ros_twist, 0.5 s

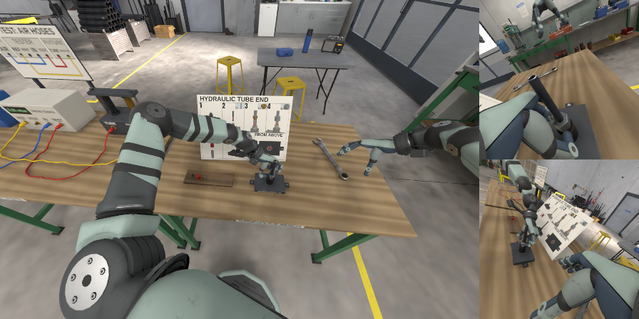R 593 -162 201, -34 24 -91, 57 82 0, 81, tips 13 -10 103, 18 89 104, 3 89 105, -11 90 102. L 524 79 65, -31 -30 -90, -70 71 0, 24, tips 13 -14 90, 13 -64 91, 6 -36 62, -8 -34 55. Base. Head 25 49. Camera 126 34 612, 59 28 -76, 43 -90 0

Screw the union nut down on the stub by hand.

right_twist: {linear: {x: 0.000, y: 0.000, z: 0.000}, angular: {x: 0.00, y: 0.00, z: 0.00}}
right_gripper: {position: 0.081}
right_thumb: {thumb_x: 0.000, thumb_y: 0.000, thumb_z: 0.000}
right_index: {index_x: 0.000, index_y: 0.000, index_z: 0.000}
right_middle: {middle_x: 0.000, middle_y: 0.000, middle_z: 0.000}
right_ring: {ring_x: 0.000, ring_y: 0.000, ring_z: 0.000}
left_twist: {linear: {x: 0.002, y: 0.000, z: -0.002}, angular: {x: 0.01, y: -0.01, z: 1.69}}
left_gripper: {position: 0.014}
left_thumb: {thumb_x: 0.002, thumb_y: -0.013, thumb_z: -0.002}
left_index: {index_x: 0.002, index_y: 0.015, index_z: -0.003}
left_middle: {middle_x: 0.000, middle_y: 0.000, middle_z: 0.000}
left_ring: {ring_x: 0.000, ring_y: 0.000, ring_z: 0.000}
cmd_vel: {linear: {x: 0.000, y: 0.000}, angular: {z: 0.000}}
head: {pan: 0.00, tilt: 0.00}
